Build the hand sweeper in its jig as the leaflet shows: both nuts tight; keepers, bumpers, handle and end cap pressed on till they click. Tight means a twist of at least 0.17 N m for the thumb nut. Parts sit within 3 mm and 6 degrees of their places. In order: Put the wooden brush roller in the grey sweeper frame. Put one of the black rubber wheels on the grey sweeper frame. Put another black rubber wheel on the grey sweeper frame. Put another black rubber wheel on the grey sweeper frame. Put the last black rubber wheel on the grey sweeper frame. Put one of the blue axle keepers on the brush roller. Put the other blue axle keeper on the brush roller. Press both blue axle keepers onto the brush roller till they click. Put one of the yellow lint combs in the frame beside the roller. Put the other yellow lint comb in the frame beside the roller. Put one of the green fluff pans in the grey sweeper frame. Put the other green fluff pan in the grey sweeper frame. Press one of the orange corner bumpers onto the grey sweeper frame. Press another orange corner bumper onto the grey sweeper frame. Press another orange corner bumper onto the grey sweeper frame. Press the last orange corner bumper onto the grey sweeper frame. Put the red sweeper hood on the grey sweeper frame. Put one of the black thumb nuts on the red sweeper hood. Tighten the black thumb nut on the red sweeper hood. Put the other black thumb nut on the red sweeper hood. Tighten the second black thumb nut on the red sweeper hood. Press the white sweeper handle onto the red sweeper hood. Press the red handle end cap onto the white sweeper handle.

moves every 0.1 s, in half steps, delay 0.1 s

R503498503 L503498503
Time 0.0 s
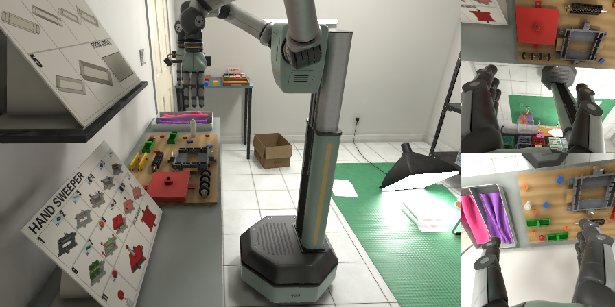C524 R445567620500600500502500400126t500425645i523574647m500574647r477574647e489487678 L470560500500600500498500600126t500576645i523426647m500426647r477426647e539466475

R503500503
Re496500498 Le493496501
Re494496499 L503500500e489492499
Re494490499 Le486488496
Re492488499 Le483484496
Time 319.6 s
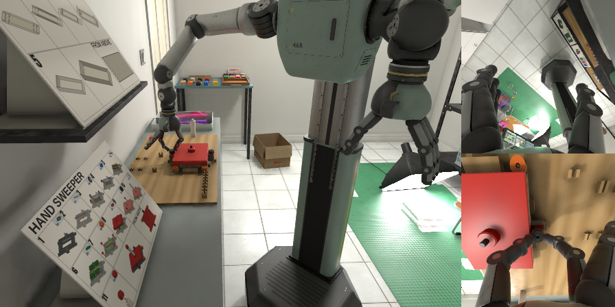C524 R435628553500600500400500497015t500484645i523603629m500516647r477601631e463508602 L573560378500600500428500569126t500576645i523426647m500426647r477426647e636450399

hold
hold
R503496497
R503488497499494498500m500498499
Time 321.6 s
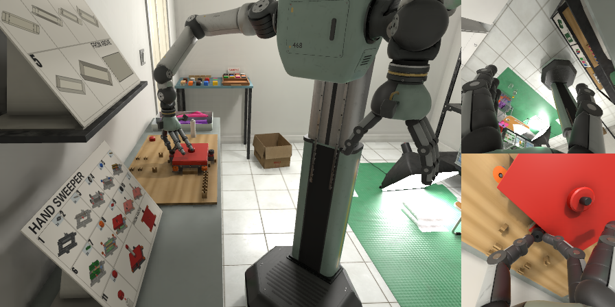C524 R435628553500600500575500434014t500484645i523603629m500515646r477601631e463508602 L573560378500600500428500569126t500576645i523426647m500426647r477426647e636450399

R503506500500610500500e493498495
R504504502500614500500
R504504502500612500500
R507504502500614500500t500500501
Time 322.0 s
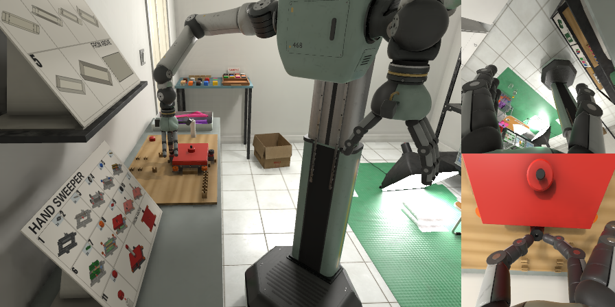C524 R434628553499600500505500400014t500484644i523603629m500515647r477601631e462508602 L573560378500600500428500569126t500576645i523426647m500426647r477426647e636450399

R507502499499612498500
R507504499499612498500m500499500
R506504501500614500500
R504504499500614500500
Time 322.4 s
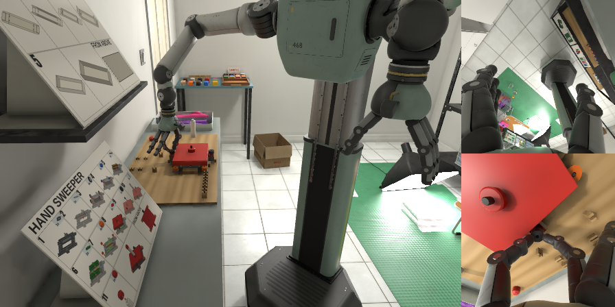C524 R434628553500600501430500428014t500484645i523603629m500516647r477601631e462508602 L573560378500600500428500569126t500576645i523426647m500426647r477426647e636450399

R504504499498614501500
R504502499498606501500t500499501m500498500
R504496499497568500500
R503488497499516498500
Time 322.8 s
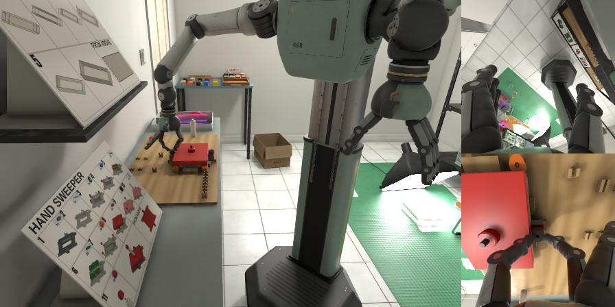C524 R435628553500600500400500498015t500484645i523603629m500516647r477601631e463508602 L573560378500600500428500569126t500576645i523426647m500426647r477426647e635450399

R502490499500460500500m500497499
R503494500500414500500m500499500
R504496502500392500500
R501498502500388500500t500500499m500501500
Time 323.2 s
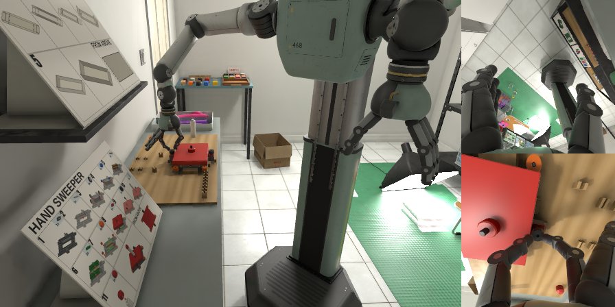C524 R435627553501600500409501459013t500483646i523603629m500514647r477601631e463507603 L573560378500600500428500569126t500576645i523426647m500426647r477426647e636450399

R501498502498390501500
R503498500498388501500
R503498500500390500500
R500498500500390500500
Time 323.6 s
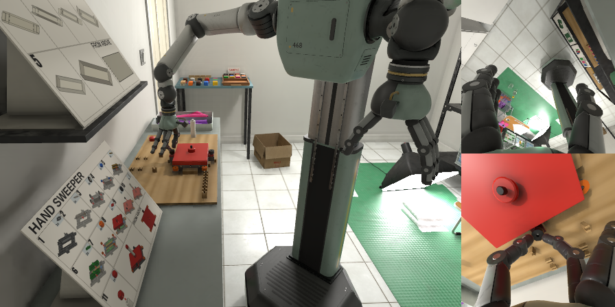C524 R435627553500600500468500405014t500483645i523603629m500514647r477601631e463507603 L573560378500600500428500569126t500576645i523426647m500426647r477426647e636450399

R500498500500388500500
R503498500500390500500
R503500500500390500500
R503500500500394500500
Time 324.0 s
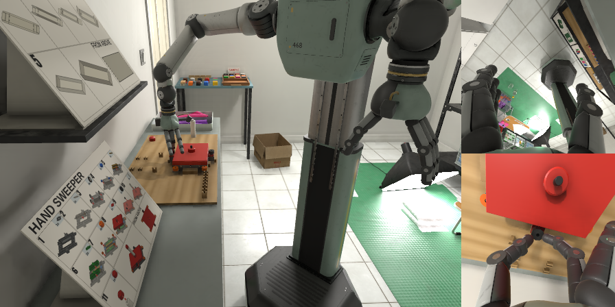C524 R435627553500600500549500413014t500483645i523603629m500515647r477601631e463507603 L573560378500600500428500569126t500576645i523426647m500426647r477426647e636450399

R501506502500434503500
R502514499498484501500
R503510500500544500500
R501506502500588500500e492500494
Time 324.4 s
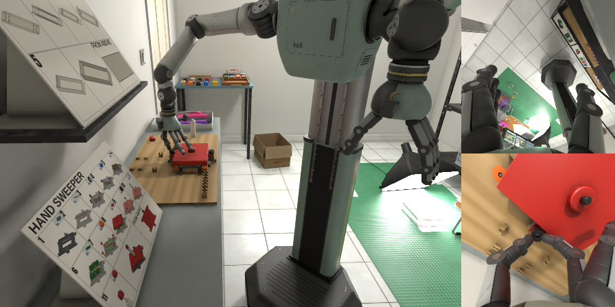C524 R435628553500600499575500434013t500483645i523603629m500513645r477601631e463508602 L573560378500600500428500569126t500576645i523426647m500426647r477426647e636450399

R501506502500608500500t500501500
R500506500500614500500t500505499i500499501m500495499r500500499
R501504502502616499500t500509497i500495504m500489496r500497503
R503504503502614499500t500511496i500492507m500486495r500494505
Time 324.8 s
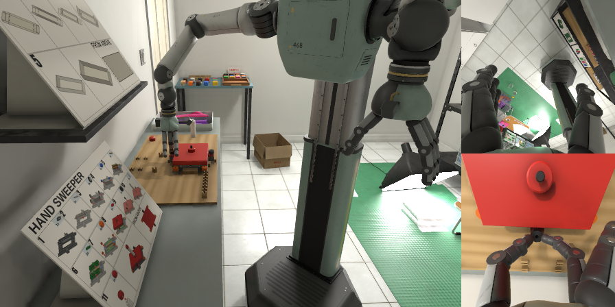C524 R435628553500600500506500400012t500483645i523602629m500513645r477600632e462508602 L573560378500600500428500569126t500576645i523426647m500426647r477426647e635450399

R504504502500614500500t500509496m500488495r500493505
R505506503500612500500t500505498i500494505m500491497r500493505
R505506503500616500500t500503499i500493505m500494498r500493505
R506506501500614500500t500502500m500495499r500493504
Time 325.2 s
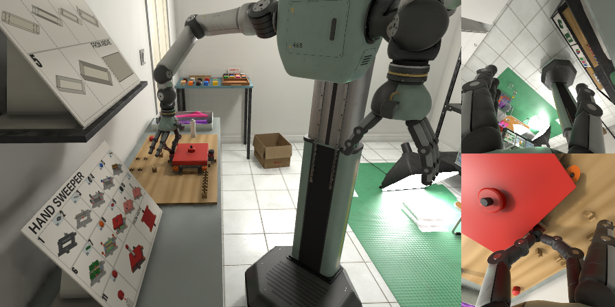C524 R434628553500600500430500429008t500486643i523595636m500511645r477592638e462508602 L573560378500600500428500569126t500576645i523426647m500426647r477426647e636450399

R506506501500614500500i500497502m500496499r500495503
R506506501499604498500i500499501m500497499r500498501
R507506499499566498500t500501500m500498499r500498501
R506506498500526500500t500499500i500501499m500499500r500500499
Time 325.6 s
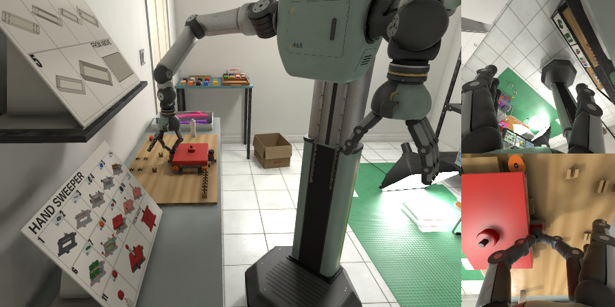C524 R434628553500600500400500498008t500487644i523591639m500512645r477587641e463508602 L573560378500600500428500569126t500576645i523426647m500426647r477426647e636450399

Ri500505497m500499500r500503498
Rt500500501m500497500
R506504498t500503499i500505496m500493498r500502499
R506496498t500504499i500501499m500491497r500496502
